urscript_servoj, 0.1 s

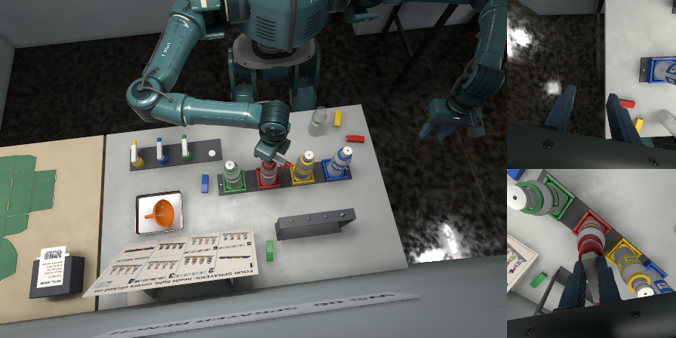R joints 87 31 -85 105 -91 94 -157, 425 -87 232, 0 0 -100, -79 62 0, 15. L joints 105 76 -102 109 -88 84 18, 434 374 254, 14 -4 -99, -26 -97 0, 40. Torso joints 436. Base. Camera 749 -167 1021, -34 3 -94, 13 99 -1
servoj([1.5206, 0.5339, -1.4819, 1.8372, -1.5935, 1.6478, -2.7489]) # right
rq_move(220) # right
servoj([1.8392, 1.3265, -1.7861, 1.8956, -1.5380, 1.4590, 0.3063]) # left
rq_move(162) # left
set_torso([0.436])
set_base([0.000, 0.000, 0.0000])

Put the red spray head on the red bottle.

servoj([1.5137, 0.5346, -1.4865, 1.8377, -1.6014, 1.6411, -2.7493]) # right
rq_move(234) # right
set_base([0.000, 0.000, -0.0001])
